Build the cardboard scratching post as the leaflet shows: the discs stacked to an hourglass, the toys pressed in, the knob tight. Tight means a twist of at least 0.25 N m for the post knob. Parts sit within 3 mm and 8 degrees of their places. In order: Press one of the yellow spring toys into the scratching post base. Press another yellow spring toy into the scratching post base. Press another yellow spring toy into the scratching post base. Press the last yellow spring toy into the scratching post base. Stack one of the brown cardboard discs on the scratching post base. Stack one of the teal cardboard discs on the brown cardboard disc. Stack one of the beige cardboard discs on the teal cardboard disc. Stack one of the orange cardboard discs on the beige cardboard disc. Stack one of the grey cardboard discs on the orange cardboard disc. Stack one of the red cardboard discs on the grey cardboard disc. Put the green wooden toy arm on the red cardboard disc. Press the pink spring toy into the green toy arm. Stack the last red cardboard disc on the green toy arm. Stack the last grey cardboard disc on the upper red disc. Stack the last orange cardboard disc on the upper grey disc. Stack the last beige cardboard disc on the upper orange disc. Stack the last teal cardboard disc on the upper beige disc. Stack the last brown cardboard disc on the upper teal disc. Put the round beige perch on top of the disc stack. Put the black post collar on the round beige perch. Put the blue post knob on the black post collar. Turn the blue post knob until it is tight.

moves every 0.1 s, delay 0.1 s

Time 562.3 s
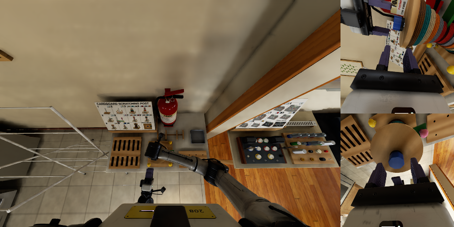C569 R481702256498600499598502482060e560661229 L467709227510502600497600498042e411649163 E500569

R537486492 L491500488
R539491492 L491500488
R540494492 L491499488
R540495492 L491499488
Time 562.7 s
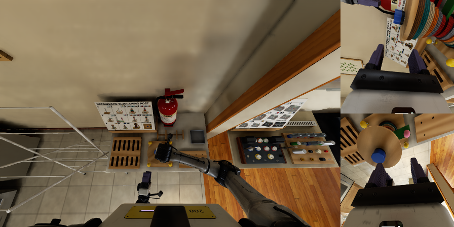C569 R497696253498600499598502482060e576660226 L463709222510502600497600498060e408647161 E500569

R541496492e541492491 L492500488
R540496492 L492500488
R537497493 L493500489
R522498495 L495500493
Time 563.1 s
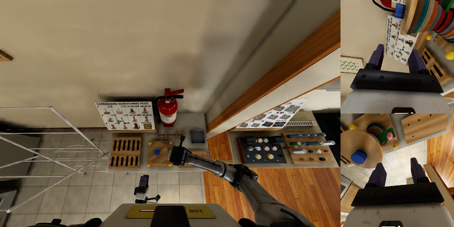C569 R514694249498600499598502482060e593656221 L459709217510502600497600498060e406645160 E500569

hold
R500500501
hold
hold
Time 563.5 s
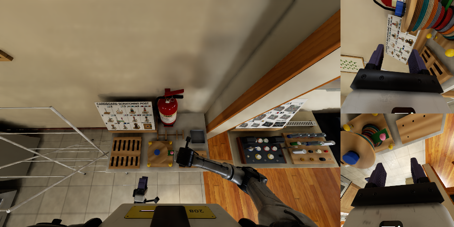C569 R518693249498600499598502482060e595655220 L458709215510502600497600498060e406645160 E500569

hold
hold
hold
hold
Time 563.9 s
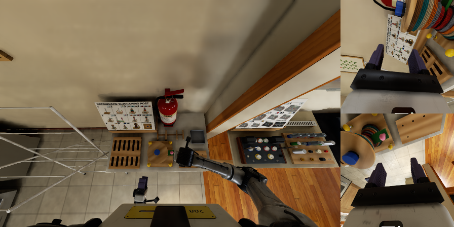C569 R518693249498600499598502482060e595655220 L459709215510502600497600498060e406645160 E500569

hold
hold
hold
hold
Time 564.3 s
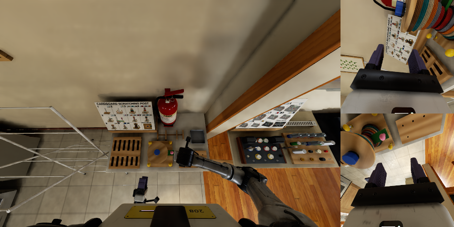C569 R518693249498600499598502482060e594655220 L459709215510502600497600498060e406645160 E500569

done
